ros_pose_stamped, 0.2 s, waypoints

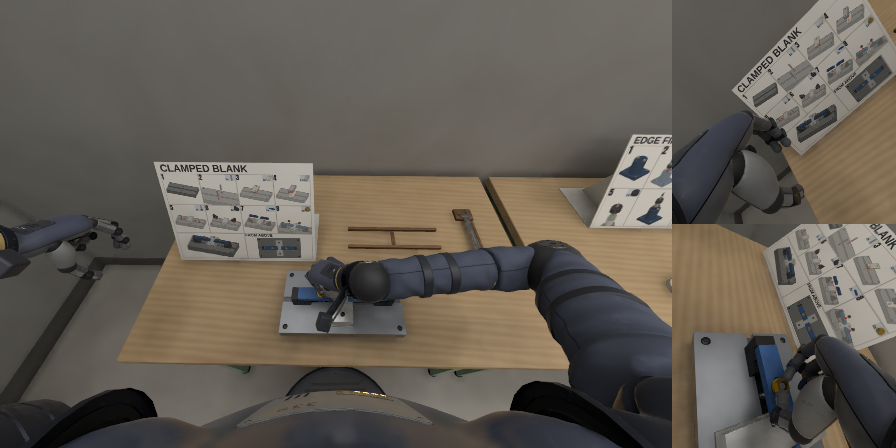R 352 30 81, -1 3 -100, 66 75 1, 5, tips 17 32 106, 18 60 108, 7 45 62, -10 42 56, -22 42 51. L 351 429 272, 0 0 -100, -98 18 0, 49, tips 15 -15 124, 24 -78 125, 6 -79 125, -10 -40 66, -21 -39 60. Base. Camera 123 -1 680, 59 -1 -80, -1 -100 0
right_pose: {position: {x: 0.3517, y: 0.0301, z: 0.0814}, orientation: {x: -0.355, y: -0.935, z: -0.011, w: 0.012}}
right_gripper: {position: 0.0053}
right_thumb: {thumb_x: 0.0171, thumb_y: 0.0323, thumb_z: 0.1063}
right_index: {index_x: 0.0180, index_y: 0.0599, index_z: 0.1081}
right_middle: {middle_x: 0.0067, middle_y: 0.0453, middle_z: 0.0625}
right_ring: {ring_x: -0.0101, ring_y: 0.0424, ring_z: 0.0560}
right_little: {little_x: -0.0219, little_y: 0.0417, little_z: 0.0507}
left_pose: {position: {x: 0.3506, y: 0.4293, z: 0.2723}, orientation: {x: 0.642, y: -0.767, z: 0.002, w: 0.000}}
left_gripper: {position: 0.0488}
left_thumb: {thumb_x: 0.0149, thumb_y: -0.0145, thumb_z: 0.1244}
left_index: {index_x: 0.0235, index_y: -0.0782, index_z: 0.1254}
left_middle: {middle_x: 0.0064, middle_y: -0.0786, middle_z: 0.1251}
left_ring: {ring_x: -0.0097, ring_y: -0.0404, ring_z: 0.0661}
left_little: {little_x: -0.0214, little_y: -0.0388, little_z: 0.0595}
base: {forward: 0.0000, left: 0.0000, turn_left: 0.000}

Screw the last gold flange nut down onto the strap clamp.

right_pose: {position: {x: 0.3518, y: 0.0301, z: 0.0803}, orientation: {x: -0.376, y: -0.927, z: -0.007, w: 0.010}}
right_gripper: {position: 0.0000}
right_thumb: {thumb_x: 0.0177, thumb_y: 0.0370, thumb_z: 0.1039}
right_index: {index_x: 0.0190, index_y: 0.0520, index_z: 0.1041}
right_middle: {middle_x: 0.0068, middle_y: 0.0454, middle_z: 0.0624}
right_ring: {ring_x: -0.0106, ring_y: 0.0419, ring_z: 0.0567}
right_little: {little_x: -0.0215, little_y: 0.0417, little_z: 0.0506}
left_pose: {position: {x: 0.3509, y: 0.4295, z: 0.2723}, orientation: {x: 0.641, y: -0.768, z: 0.002, w: 0.001}}
left_gripper: {position: 0.0491}
left_thumb: {thumb_x: 0.0150, thumb_y: -0.0146, thumb_z: 0.1244}
left_index: {index_x: 0.0234, index_y: -0.0781, index_z: 0.1253}
left_middle: {middle_x: 0.0064, middle_y: -0.0784, middle_z: 0.1250}
left_ring: {ring_x: -0.0097, ring_y: -0.0406, ring_z: 0.0656}
left_little: {little_x: -0.0212, little_y: -0.0386, little_z: 0.0597}
